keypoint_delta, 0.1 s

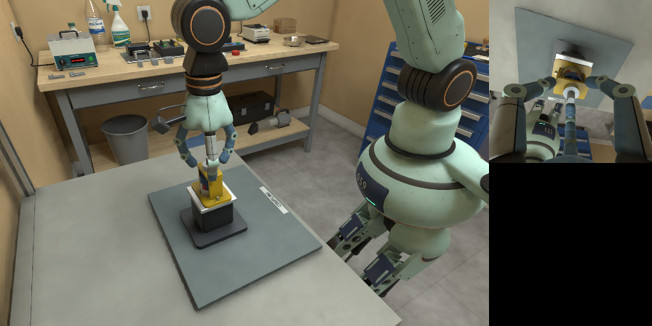R -63 322 467, 0 100 1, -24 -1 97, 52, tips 0 -34 147, 30 17 146, -29 17 146. Base. Camera 497, 1 56 83, 100 -2 0

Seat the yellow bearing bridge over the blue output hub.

R500489500t500500500i500500500m500500500 B500500500
